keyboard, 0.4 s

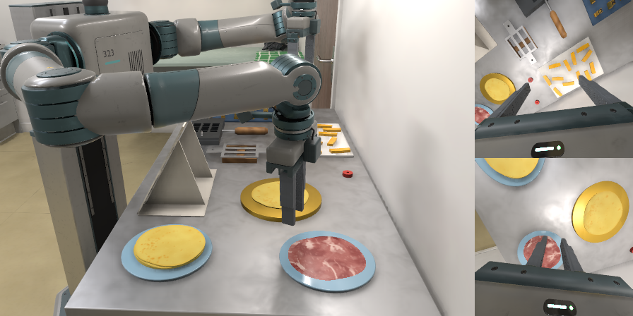R 97 402 650, 5 99 10, 46 -11 88, 36. L 176 257 1140, 0 100 0, 46 0 89, 128. Camera 478, -1 41 91, 100 2 0

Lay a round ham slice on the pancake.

R> d17 f16 s59 k3 j1
